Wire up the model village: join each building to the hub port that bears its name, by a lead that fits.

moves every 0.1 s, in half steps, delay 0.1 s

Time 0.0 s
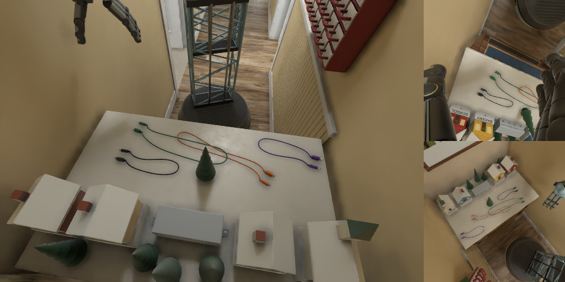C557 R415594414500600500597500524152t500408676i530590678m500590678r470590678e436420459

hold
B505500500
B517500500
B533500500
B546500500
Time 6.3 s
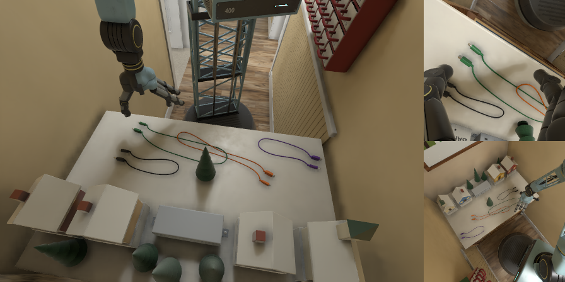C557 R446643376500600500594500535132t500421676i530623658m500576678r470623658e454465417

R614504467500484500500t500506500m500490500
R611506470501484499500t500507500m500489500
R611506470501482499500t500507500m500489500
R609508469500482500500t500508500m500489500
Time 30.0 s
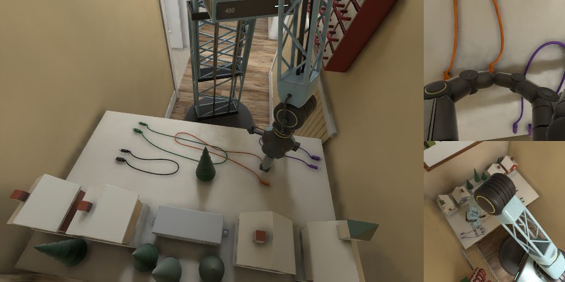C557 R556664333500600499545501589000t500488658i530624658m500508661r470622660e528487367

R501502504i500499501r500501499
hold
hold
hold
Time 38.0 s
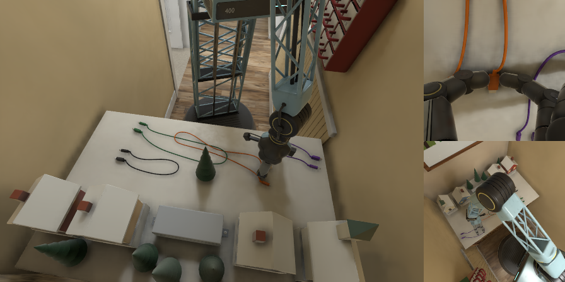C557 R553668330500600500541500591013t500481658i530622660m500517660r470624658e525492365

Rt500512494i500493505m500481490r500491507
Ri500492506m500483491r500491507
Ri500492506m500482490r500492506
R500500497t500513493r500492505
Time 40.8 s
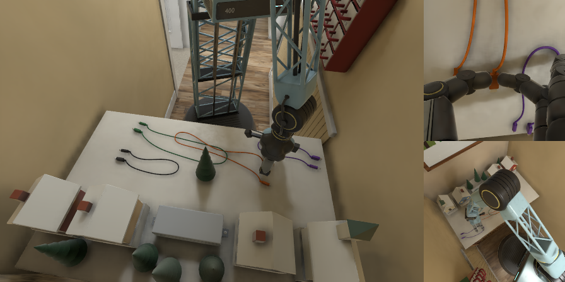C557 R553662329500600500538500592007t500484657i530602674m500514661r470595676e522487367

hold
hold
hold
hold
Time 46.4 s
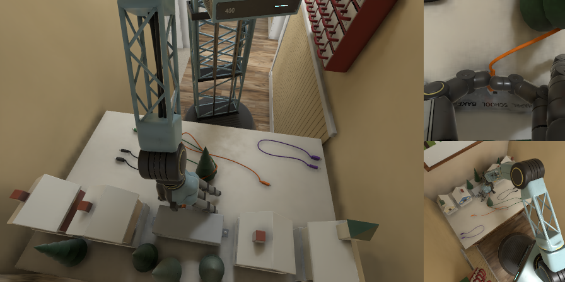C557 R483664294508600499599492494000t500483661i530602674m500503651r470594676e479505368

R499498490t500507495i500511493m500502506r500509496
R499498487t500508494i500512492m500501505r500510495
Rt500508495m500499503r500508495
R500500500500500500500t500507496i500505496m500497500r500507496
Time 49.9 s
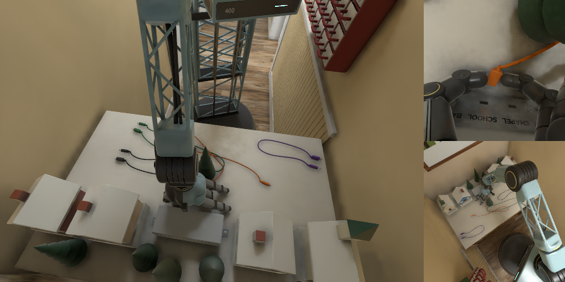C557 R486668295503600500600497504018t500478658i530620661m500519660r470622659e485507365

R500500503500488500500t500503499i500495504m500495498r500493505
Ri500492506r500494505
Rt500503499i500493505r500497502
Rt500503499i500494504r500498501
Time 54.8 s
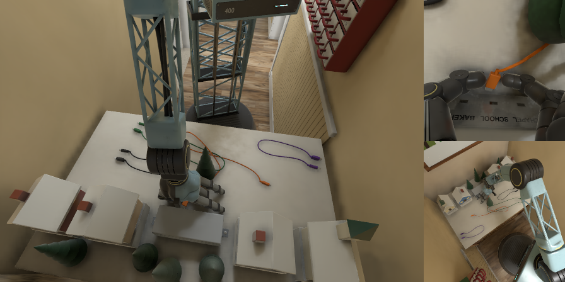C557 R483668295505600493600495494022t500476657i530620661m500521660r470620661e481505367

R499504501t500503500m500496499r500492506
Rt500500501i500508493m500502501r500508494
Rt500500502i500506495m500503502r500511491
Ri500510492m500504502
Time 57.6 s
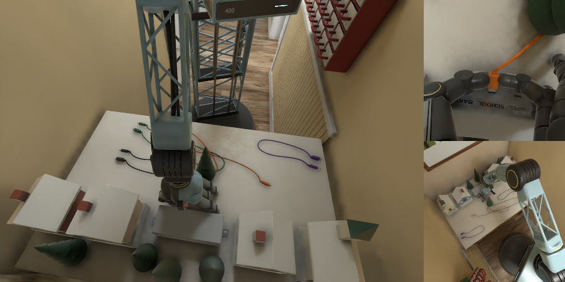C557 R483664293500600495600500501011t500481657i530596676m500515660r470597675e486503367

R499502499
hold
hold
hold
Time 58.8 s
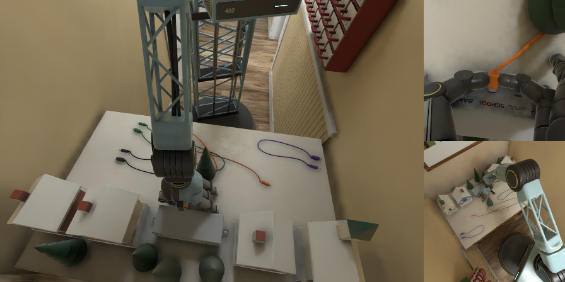C557 R483664293500600495600500501011t500481657i530595676m500515660r470595676e486503367

R499498501
R499500499
R499500496
R500500494
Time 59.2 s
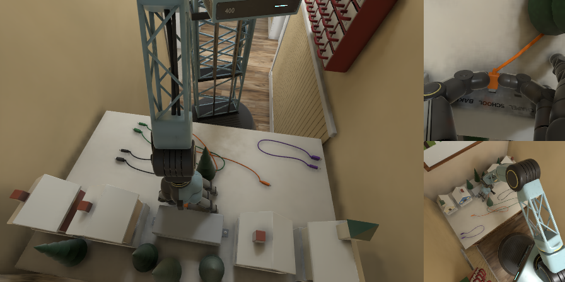C557 R483664293500600495600500501011t500481657i530595676m500515660r470595676e486502367

R500500494
R501500496
R501500496
R501498496
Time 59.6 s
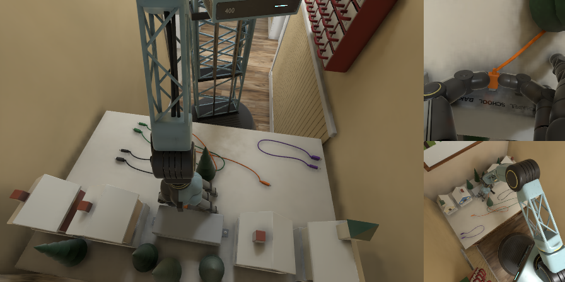C557 R483664292500600495600500501011t500481657i530595676m500515660r470595676e486503366

hold
hold
R500500497
hold
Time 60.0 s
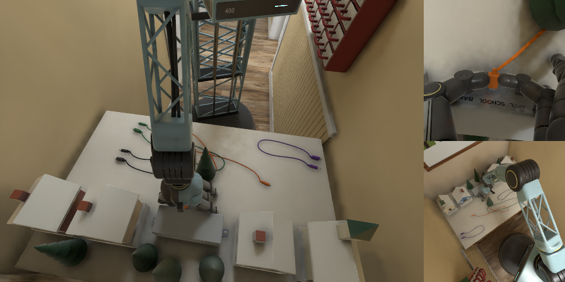C557 R483664292500600495600500501011t500481657i530595676m500515660r470595676e486503366

hold
R500498494
R500498492t500511494m500483491
hold
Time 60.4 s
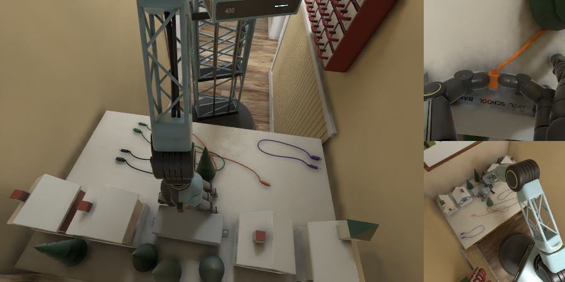C557 R483664292500600495600500501011t500481657i530595676m500515660r470595676e486503366

hold
R500498494500500500500
hold
R500500492
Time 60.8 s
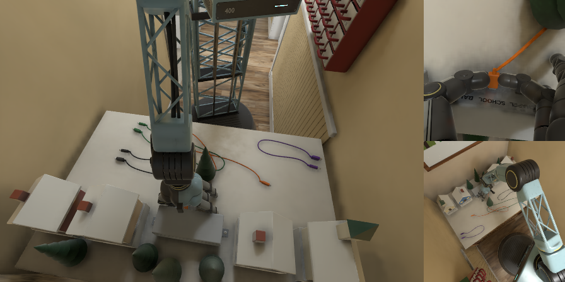C557 R483664291500600495600500502011t500481657i530595676m500515660r470595676e486503366

hold
hold
hold
R500498492500500500500
R499500490499498501500
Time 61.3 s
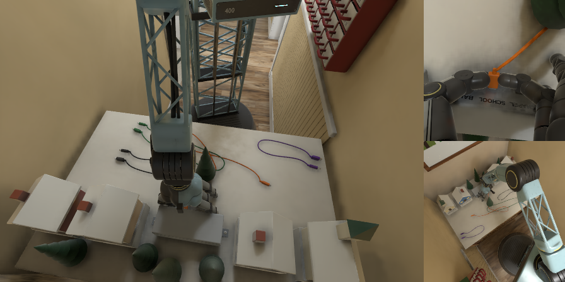C557 R483664291500600495600500502010t500481657i530595676m500515660r470595676e486504366

R499500490497498500500
R499500490497498500500
R500500492497498500500
R500500492
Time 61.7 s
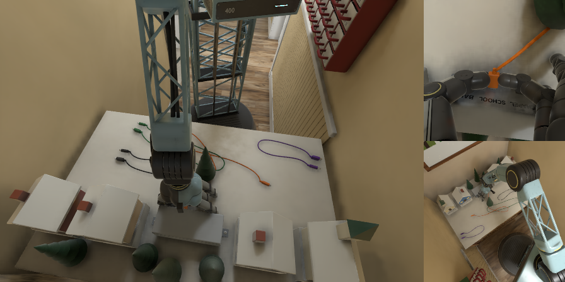C557 R482664291500600493600501504010t500482657i530595676m500515660r470595676e485503366

hold
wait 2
R500498492
hold
hold
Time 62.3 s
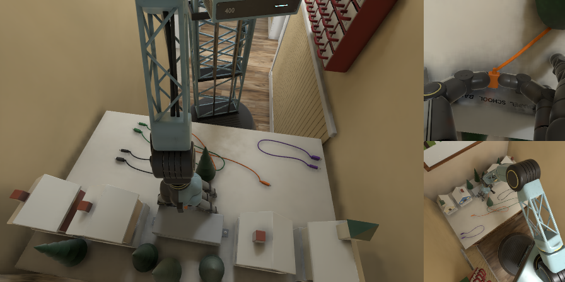C557 R482664291500600493600501504010t500482657i530595676m500515660r470595676e485503367

R500500492
R500500500
hold
hold
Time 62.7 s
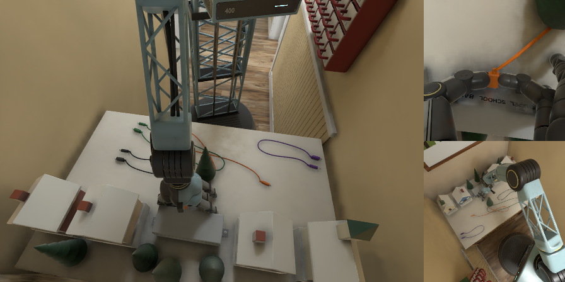C557 R482664291500600492600501505010t500482657i530595676m500515660r470595676e485503367

hold
R500500500
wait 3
Rt500508495m500488494
Rt500502499m500496499
Rt500499500m500500501
Rm500501500
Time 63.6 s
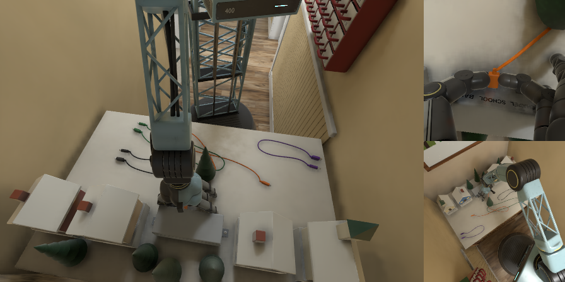C557 R482664291500600493600501504011t500481657i530595676m500516660r470595676e485503367

Rt500499500
Rm500500499
R501500501500502500500
R503500506504508499500
R507502513509516494500m500499499
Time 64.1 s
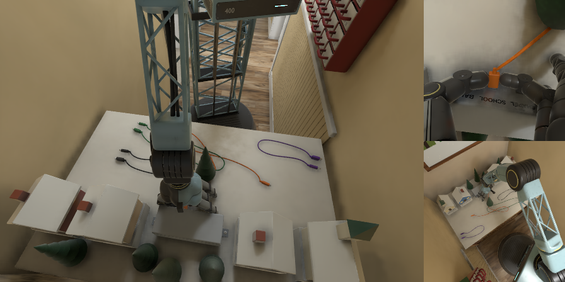C557 R482664291500600493600501504015t500480657i530595676m500517661r470595676e485503367

R508506520510520493500
R507506521509518494500
R503504514506512497500t500499499
hold
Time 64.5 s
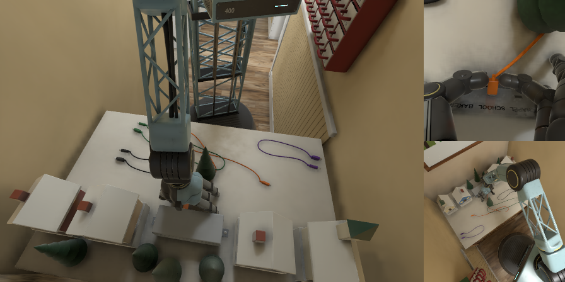C557 R484665295503600498600497492014t500480657i530595676m500517660r470595676e485504367

Rt500501500i500514492m500501500r500514493
Rt500502501i500530481m500498500r500530481
R501500501t500505501m500496500
hold
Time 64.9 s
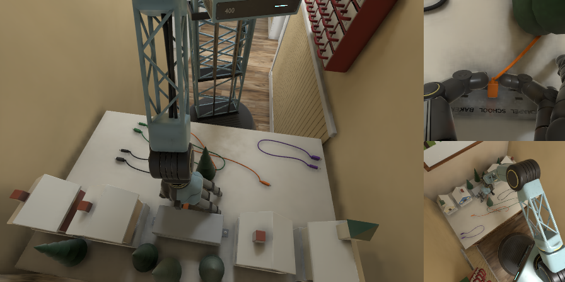C557 R484665295503600499599497490014t500480657i530609669m500517660r470609669e485504367

Rt500503499i500503498m500495498r500503497
Rt500507496i500497503m500489494r500497503
Rt500509495i500492507m500485492r500492506
Rt500508496i500490508m500489494r500492506
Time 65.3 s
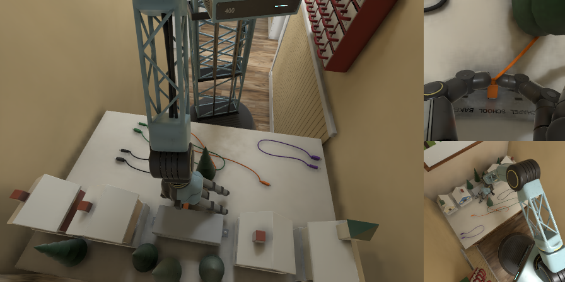C557 R484665295503600499599497490003t500484657i530623659m500511658r470622659e485504367

Rt500504499i500491507m500496498r500492506
Rt500501501i500491506m500500501r500492505
Ri500495503r500492505
Ri500499501m500500501r500492505
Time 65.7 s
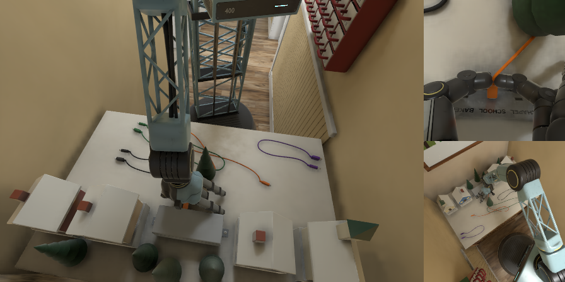C557 R484665295503600499599497489001t500485657i530612668m500509658r470612666e485504367

Rt500501500i500500499r500499501
R500500497i500503497r500504497
R500500494i500507495m500501500r500510494
R500500489501498499500t500501500i500510493r500511493
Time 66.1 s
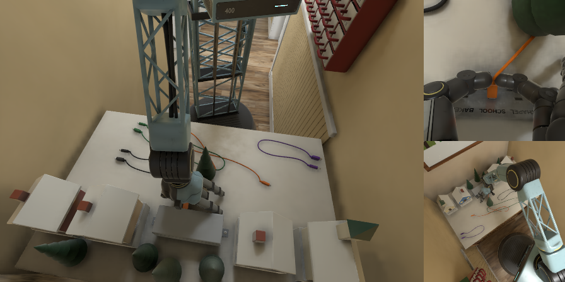C557 R484665295503600499599497490002t500485658i530609669m500510659r470608669e485504367

Ri500508494r500509494
Ri500505496r500506495
R501500493i500504497r500504496
R502498490
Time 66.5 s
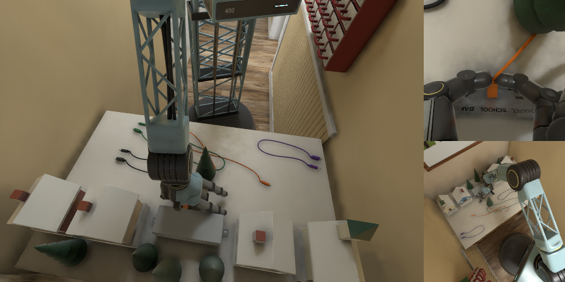C557 R484665295504600500599496490003t500485658i530620661m500511659r470620662e484505366

Ri500502498
R500496492
R502496490r500505496
R502496490
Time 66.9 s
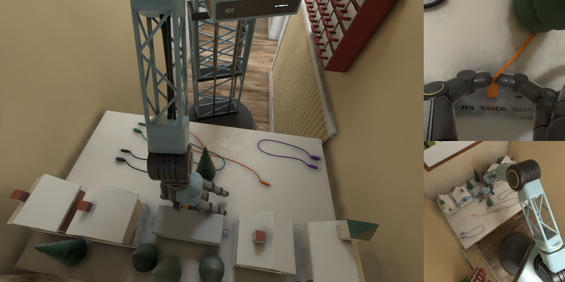C557 R484665294504600500599496490004t500485658i530622659m500511659r470619662e484505366

R502496490
R500494489
R499494490
hold
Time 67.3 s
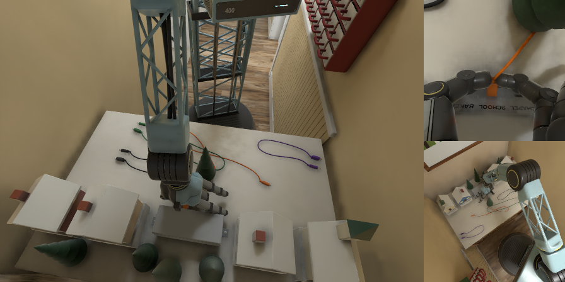C557 R484664294504600500599496490004t500484658i530621661m500511659r470622659e484504367

hold
Rm500499500
hold
hold
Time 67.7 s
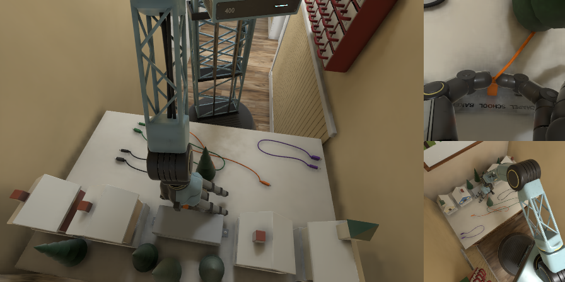C557 R484664294504600500599496490004t500484658i530621661m500512660r470622659e484504367

R501496493t500501500i500504496r500498501
R501496496t500497500m500503500
Rt500492500i500505496m500510500r500498502
Rt500488501m500513500r500504497
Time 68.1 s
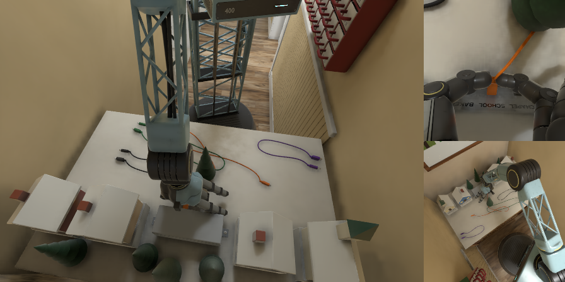C557 R484663294504600500599496490005t500484659i530620661m500512660r470618663e484504367

Rt500490499
Rt500492500i500501499r500505496
Rt500497499r500503497
Rm500501500r500503497
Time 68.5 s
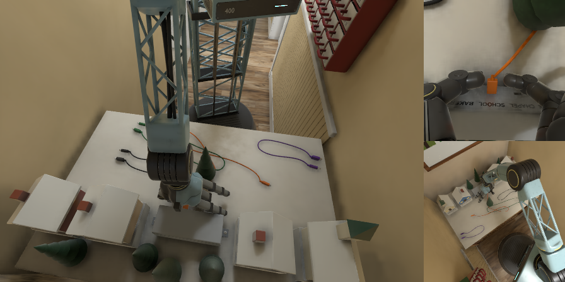C557 R484663294504600500600496491028t500473658i530625657m500524660r470620661e484504367

R500496500t500506500m500498500r500506494
R500478503503502500500t500507500m500495500r500505495
R510456504507500499500
R541446499521498493500m500495500e523492495
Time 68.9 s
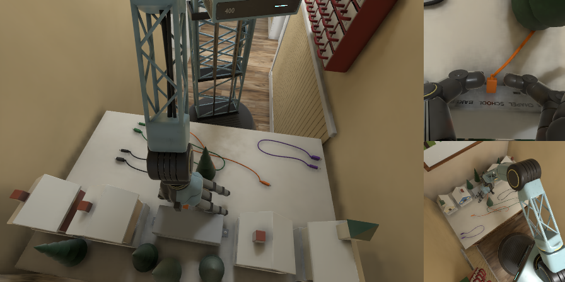C557 R484662294504600500600496491024t500475658i530625657m500523660r470620661e484503367

R571452495535496488500t500502500m500495500e541522476
R595470491531490489500t500502500
R605486496517480495500t500499500m500499500
R606492505501470499500t500502499i500498501m500496498r500504496
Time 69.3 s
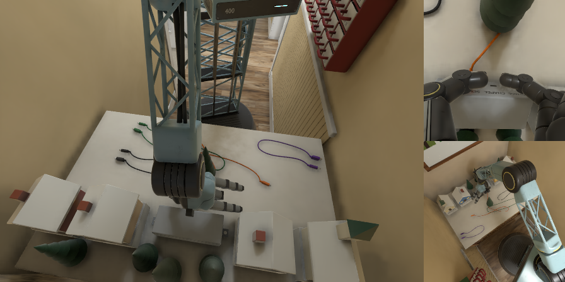C557 R497652293509598518599492494015t500479658i530625657m500517660r470620661e491503365

R606498514493460501500t500501500i500500499m500499500r500505495
R603498520484452501500t500501500i500501499m500499500
R603498522482446501500t500503498i500498502m500495498r500504497
R596502529482444498500t500502500i500501500m500501500r500503497e554458509
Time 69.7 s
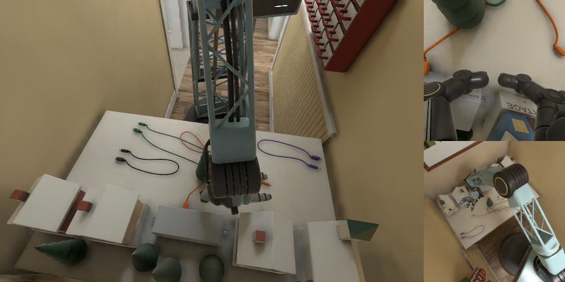C557 R518652296504599516597492521013t500480658i530624657m500516659r470619662e503499364

R586510533484442498500m500502501r500505496
R575516536487442498500
R569520539492440500500r500503497
R562522537492442500500
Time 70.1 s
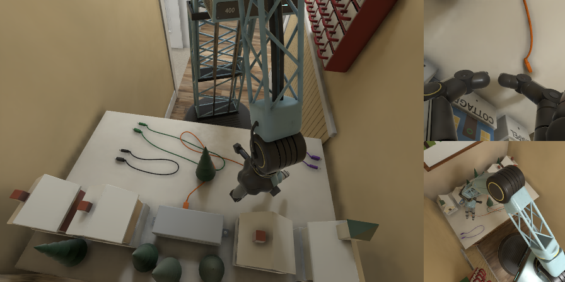C557 R536653302500600505580496559011t500481657i530625657m500516660r470623658e512492365

R558520533494444500500r500501499
R544516527494454500500
R532512522497468500500
R517506512499484499500
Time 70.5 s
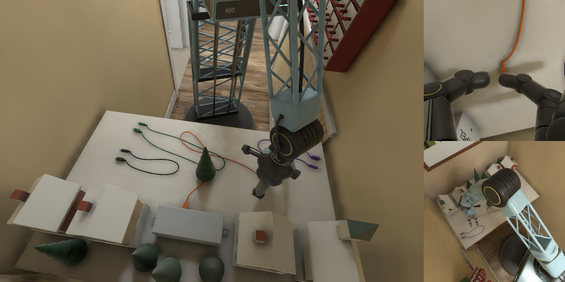C557 R547657308499600501554500584012t500481658i530625657m500516660r470625657e518492365

R506502506
R499500501500500500500
hold
Rt500501500m500499500
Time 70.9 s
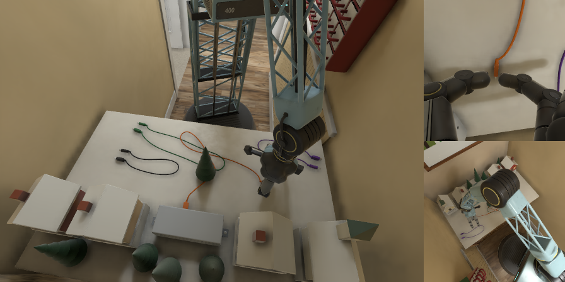C557 R550658311499600500544501590012t500481658i530625657m500516660r470625657e519492365

R501512507500496500500t500505500m500495500
R503528514500492500500
R504530513500492500500t500504500m500495500
R504522504t500504500m500495500
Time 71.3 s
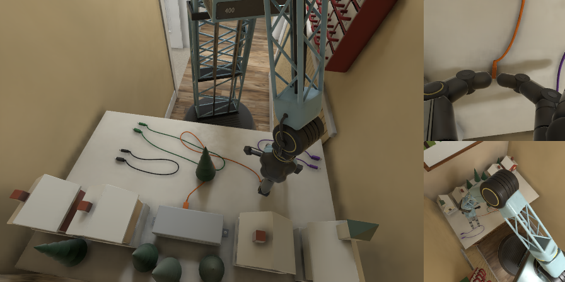C557 R550660312499600500543501590007t500484658i530625657m500514660r470625657e520493364

R501512501m500495500
R501510501t500504500
Rt500499500m500499500
Rt500500499i500499501m500498499r500498502
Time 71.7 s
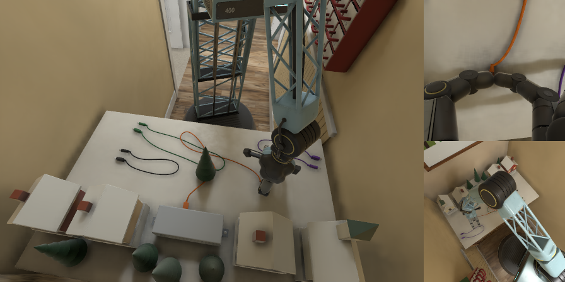C557 R551665313499600500540501591000t500488658i530625657m500508661r470625657e521495363

Ri500498502r500497503
Rr500496503
Rt500501500r500498502
R500504500i500499501r500499501
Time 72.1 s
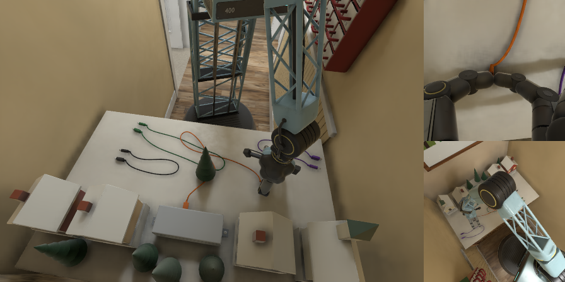C557 R551665313499600500540501591000t500487658i530624658m500508660r470623658e521496363

R500508500r500499501
R500510503r500500499
R500508503r500501499
R500506503501500499500r500499500
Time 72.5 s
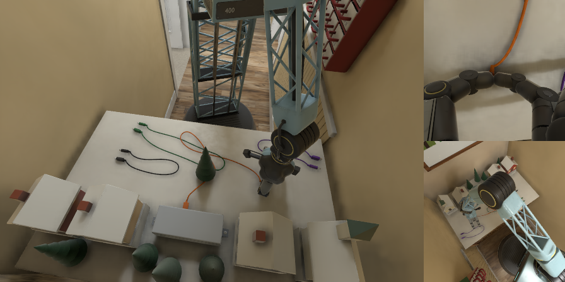C557 R551666313499600499540501591000t500488657i530623659m500508660r470620661e521496362

Rr500499501
R500506503
R501506504500500500500
hold
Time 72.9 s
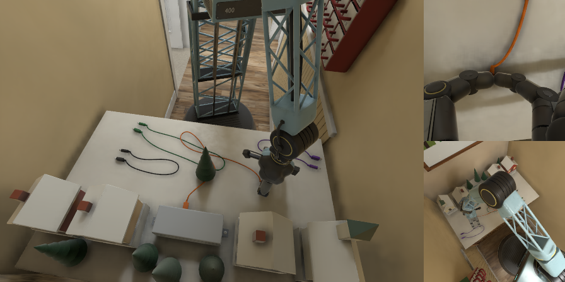C557 R551666313500600500540500591000t500488657i530623659m500508660r470621660e520497362

hold
hold
R501504501
R499504499
R497504494
